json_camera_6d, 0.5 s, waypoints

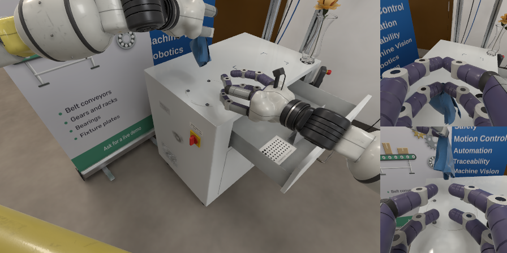R 148 -156 731, -57 -48 67, 82 -41 40, 20, tips 30 -23 235, 29 22 234, -29 23 235, -29 -22 234. L 43 -380 718, 44 -35 83, 88 33 -33, 0, tips 29 7 236, 29 -12 236, -29 -13 236, -29 12 235. Camera 1397, 0 -70 -71
{"right": {"position": [0.148, -0.156, 0.731], "rotation": [-0.080, -0.774, -0.628, 0.819, -0.410, 0.401], "gripper": 0.020, "thumb": [0.030, -0.023, 0.235], "index": [0.029, 0.022, 0.234], "middle": [-0.029, 0.023, 0.235], "ring": [-0.029, -0.022, 0.234]}, "left": {"position": [0.043, -0.380, 0.718], "rotation": [0.158, -0.876, -0.455, 0.882, 0.332, -0.334], "gripper": 0.000, "thumb": [0.029, 0.007, 0.236], "index": [0.029, -0.012, 0.236], "middle": [-0.029, -0.013, 0.236], "ring": [-0.029, 0.012, 0.235]}}

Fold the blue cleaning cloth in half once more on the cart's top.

{"right": {"position": [0.131, -0.187, 0.756], "rotation": [-0.027, -0.723, -0.691, 0.828, -0.403, 0.390], "gripper": 0.020, "thumb": [0.030, -0.023, 0.235], "index": [0.029, 0.022, 0.234], "middle": [-0.029, 0.023, 0.234], "ring": [-0.029, -0.023, 0.234]}, "left": {"position": [0.041, -0.384, 0.718], "rotation": [0.074, -0.899, -0.433, 0.974, 0.157, -0.161], "gripper": 0.000, "thumb": [0.029, -0.009, 0.228], "index": [0.029, 0.013, 0.224], "middle": [-0.029, 0.011, 0.225], "ring": [-0.029, -0.012, 0.225]}}
